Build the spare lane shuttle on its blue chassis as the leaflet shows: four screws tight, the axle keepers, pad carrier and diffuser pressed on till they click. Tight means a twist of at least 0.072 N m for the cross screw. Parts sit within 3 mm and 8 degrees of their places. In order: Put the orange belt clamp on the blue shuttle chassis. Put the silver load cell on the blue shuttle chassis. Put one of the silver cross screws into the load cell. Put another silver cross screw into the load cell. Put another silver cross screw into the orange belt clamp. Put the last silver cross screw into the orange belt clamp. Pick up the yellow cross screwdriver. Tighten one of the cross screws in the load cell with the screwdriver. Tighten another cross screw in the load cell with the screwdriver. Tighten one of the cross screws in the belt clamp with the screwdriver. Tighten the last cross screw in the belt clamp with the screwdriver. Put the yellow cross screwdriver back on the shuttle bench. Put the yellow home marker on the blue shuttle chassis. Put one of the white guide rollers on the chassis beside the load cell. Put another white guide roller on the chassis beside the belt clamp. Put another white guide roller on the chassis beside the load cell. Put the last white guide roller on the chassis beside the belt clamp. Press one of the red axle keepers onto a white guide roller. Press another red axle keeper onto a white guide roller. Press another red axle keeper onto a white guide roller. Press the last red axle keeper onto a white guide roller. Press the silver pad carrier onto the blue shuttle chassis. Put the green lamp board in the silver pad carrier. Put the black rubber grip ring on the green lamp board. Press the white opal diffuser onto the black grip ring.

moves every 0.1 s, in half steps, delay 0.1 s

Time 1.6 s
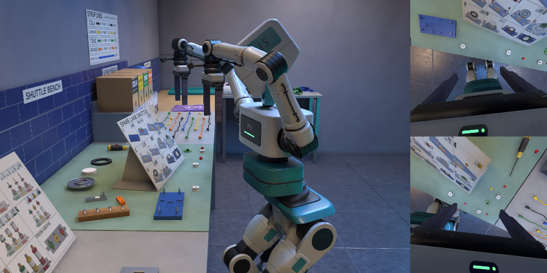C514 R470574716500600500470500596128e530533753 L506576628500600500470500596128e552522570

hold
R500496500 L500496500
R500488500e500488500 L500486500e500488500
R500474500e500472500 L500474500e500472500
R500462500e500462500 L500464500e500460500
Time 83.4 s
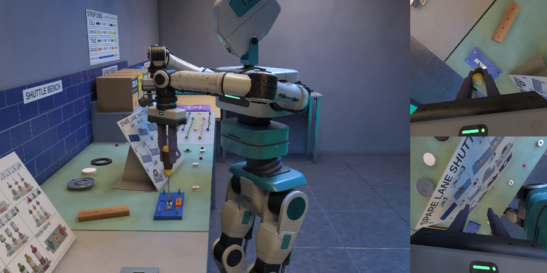C514 R453581635500600499596500528054e446518710 L468596555500600500430500572029e538533526

L500498500500568500500
L500492500501518498500
L501490498501458498500
L502494501500410500500e503482502
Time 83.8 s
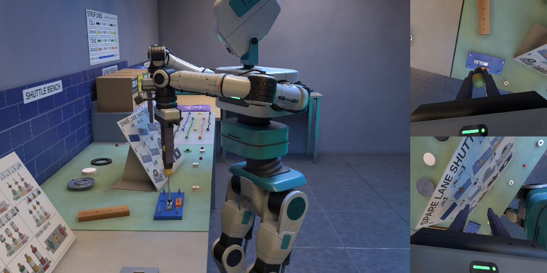C514 R453581635500600499596500528054e446518710 L468596555501600500458500591029e537535526

L502498501500390500500
L502498501500386500500
L502500501500386500500
L500500503500386500500
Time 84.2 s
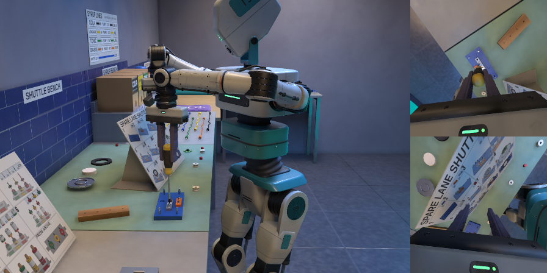C514 R453581635500600499596500528054e446518710 L468595555500600500405500531029e538532527

L500500503500386500500e502484504
L500500503500386500500
L500498503500386500500
L500498503500386500500
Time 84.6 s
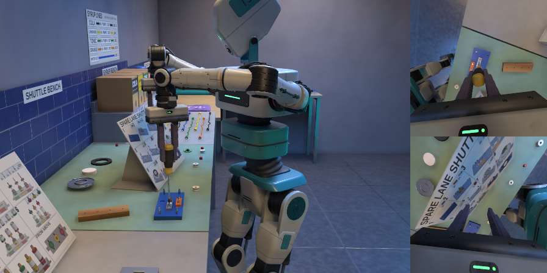C514 R453581635500600499596500528054e446518710 L469595556500600500415500448029e538529527

L499500502500386500500
L496500502500388500500e498478509
L496500502498388499500
L497498500498386499500
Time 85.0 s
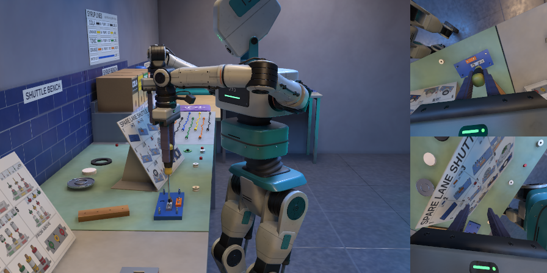C514 R453581635500600499596500528054e446518710 L468595556500600500483500401029e538526528

L498500499500386500500
L498498499500386500500
L497498500500386500500
L498500499500386500500
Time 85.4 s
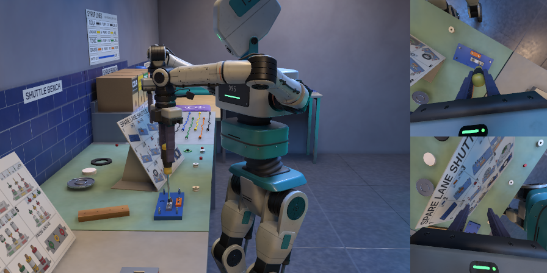C514 R453581635500600499596500528054e446518710 L468595556500600501564500423029e538523530

L498500499498386499500e502476511
L498500499498386499500
L500498497498386499500
L500500497500394500500
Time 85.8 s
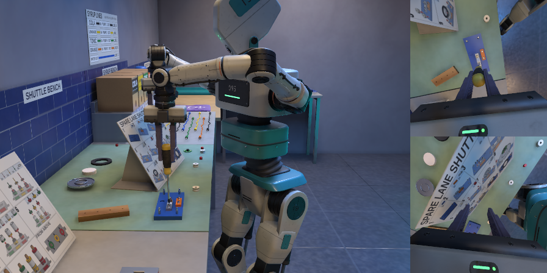C514 R453581635500600499596500528054e446518710 L467595556501600500600499499029e538518532

L501508498500434500500
L500514500
L500510500500498500500
L500506500500500500500
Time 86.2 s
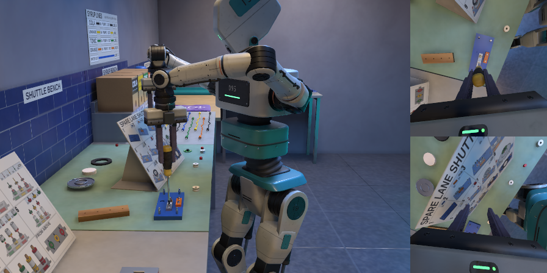C514 R453581635500600499596500528054e446518710 L467596555501600500592499538029e538517533

hold
hold
L500506500500548500500
L500506503500596500500
L502506501502614501500e503518490
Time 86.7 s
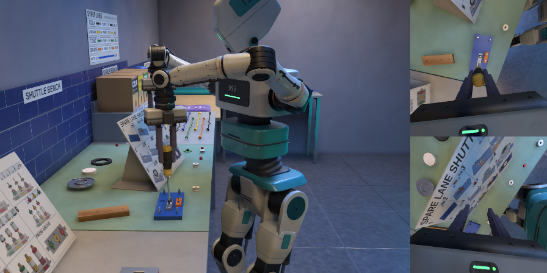C514 R453581635500600499596500528054e446518710 L467596555501600500597499526029e538517533

L502506501502616501500
L502506501502616501500
L502506501502616501500
L502506501502616501500
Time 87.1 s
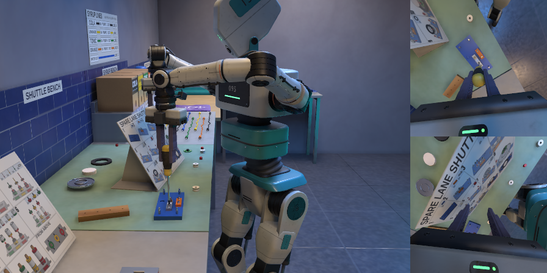C514 R453581635500600499596500528054e446518710 L468597556500600500583499444029e538521531

L502506501502616501500
L502506501502616501500e502514491
L503504500503618500500
L501504498503618500500
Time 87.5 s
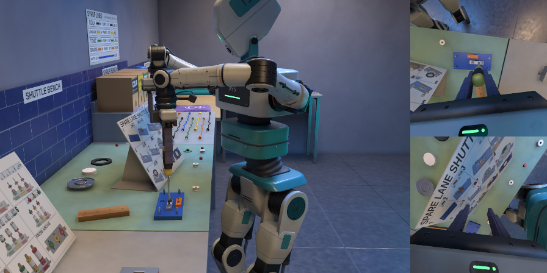C514 R453581635500600499596500528054e446518710 L468597556500600499512499401029e538525529

L501504498503616500500
L503504500503616500500
L503504500502616501500e502514494
L501504498503616500500
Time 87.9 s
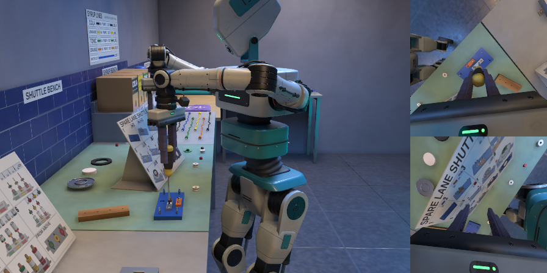C514 R453581635500600499596500528054e446518710 L468597556500600499432500427029e538528527

L501504498501616498500
L501504498501616498500
L501504498503616500500e501512496
L500504497503616500500
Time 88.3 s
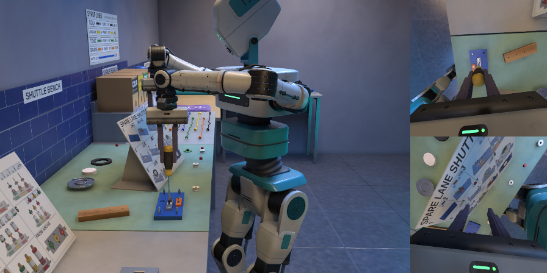C514 R453581635500600499596500528054e446518710 L468597555500600499400500504029e538531527

L498504499501616498500
L498504499501616498500
L498504499501608498500
L500498500500568500500
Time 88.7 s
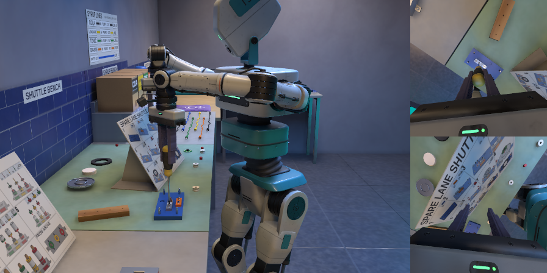C514 R453581635500600499596500528054e446518710 L468597555500600500438500579029e537534526

L503490500500518500500
L503490500500458500500e500486503
L502494501500410500500e503484502
L502498501500390500500
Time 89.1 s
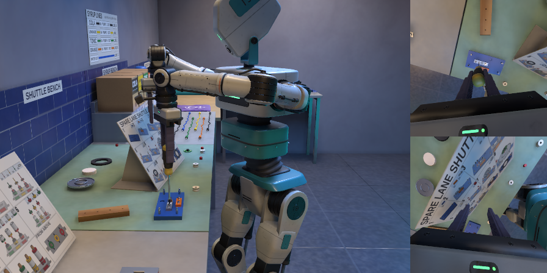C514 R453581635500600499596500528054e446518710 L468595555500600500451500587029e537533526

L502500501500386500500
L502500501500386500500e503486502
L500498503500386500500
L500498503500386500500
